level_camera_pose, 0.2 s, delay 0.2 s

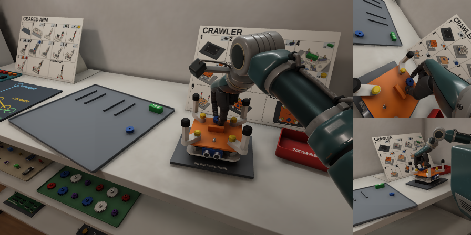R 109 295 475, 0 100 0, -15 0 99, 15, tips 16 26 124, 15 68 125, 7 44 63, -10 42 56, -22 41 51. Camera 377, -1 53 85, 100 1 0
R527574369500600500485500599015t500500500i500500500m500500500r500500500l500500500

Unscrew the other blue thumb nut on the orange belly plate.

R527574369499600500566500575017t499497500i500501500m500499507r500499504l500499503
